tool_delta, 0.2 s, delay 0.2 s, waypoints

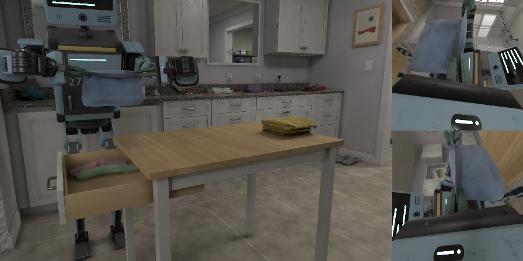R -434 -41 1035, 51 10 85, 9 98 -17, 4. L -237 -39 1131, -99 10 8, -9 -98 16, 7. Base. Camera 1017, 0 18 98, 100 1 0

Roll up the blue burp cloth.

R492508499517500528499 L496492507482500472498 B500500500
